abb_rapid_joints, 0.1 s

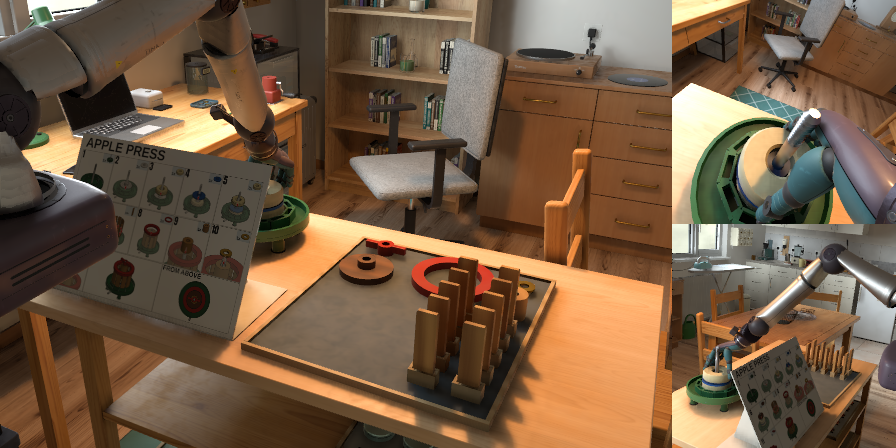R joints 12 72 21 72 39 0 -42, 732 74 115, 4 31 -95, 100 -6 2, 96, tips 14 -13 122, 21 102 125, 3 102 126, -13 96 122, -28 97 106. Torso joints 840. Base. Camera -425 -663 651, 82 39 -41, 43 -90 1
MoveAbsJ [12.4,71.7,21.0,71.6,39.4,0.5,-42.1], vmax, fine, tool0;
g_MoveTo 96.0;
Set_thumb [13.9,-13.5,122.5];
Set_index [21.0,101.9,125.4];
Set_middle [3.4,102.4,125.8];
Set_ring [-12.6,95.9,121.7];
Set_little [-28.3,97.4,106.0];
Set_torso [840.4];
Set_base [0.0,0.0,0.0];

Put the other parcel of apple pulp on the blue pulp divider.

MoveAbsJ [12.6,71.5,21.1,71.8,39.4,0.5,-42.2], vmax, fine, tool0;
Set_thumb [13.9,-16.5,121.5];
Set_index [21.0,108.9,122.4];
Set_middle [3.4,108.4,123.8];
Set_ring [-12.6,101.9,121.7];
Set_little [-28.3,101.4,104.0];
Set_base [-0.1,-0.1,0.0];
